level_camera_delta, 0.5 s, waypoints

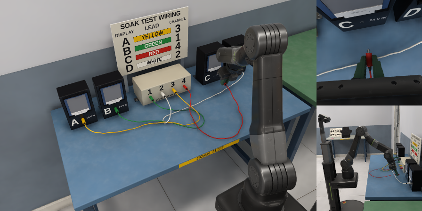R 297 819 1127, -13 92 38, 94 -1 34, 13. Base. Camera 881, -3 65 76, 100 5 0

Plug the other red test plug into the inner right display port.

R476509540500489501488 B500500500
